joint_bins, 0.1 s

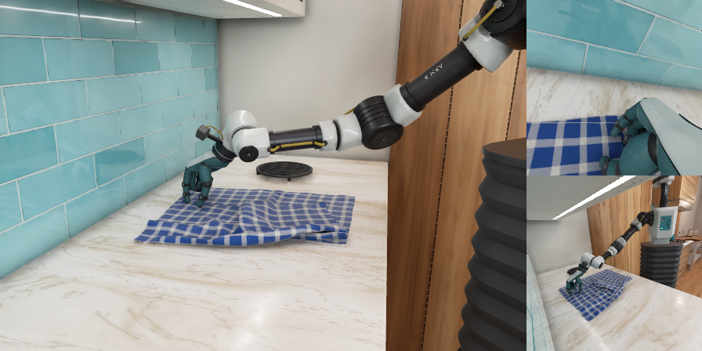R joints 17 44 62 17 -53 67, 466 -666 16, 27 9 -96, 31 -95 0, 18, tips 15 24 124, 15 69 125, 6 44 74, -10 40 66, -21 39 60. Torso joints 459. Camera 825 321 376, -47 -84 -27, -87 49 0

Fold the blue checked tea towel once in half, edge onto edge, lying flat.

126 132 133 137 127 114 61 128 125 128 128 131 128 128 128 128 128 128 128 128 128 128 128
